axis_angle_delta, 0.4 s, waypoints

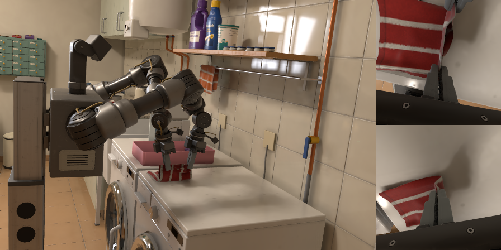R 523 -9 916, -18 -2 -98, 10 -99 0, 3. L 419 -21 916, 20 2 -98, 10 -99 0, 4. Base. Camera -46 -1429 1375, 35 92 -18, 94 -34 8

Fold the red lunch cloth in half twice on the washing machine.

right position: -0.2 2.9 -0.1; rotation: 0.00 -1.00 -0.04 1.1; gripper: 0.6
left position: -0.3 2.8 0.0; rotation: 0.22 -0.97 -0.01 1.2; gripper: 0.6
base: 0.0 0.0 0.0
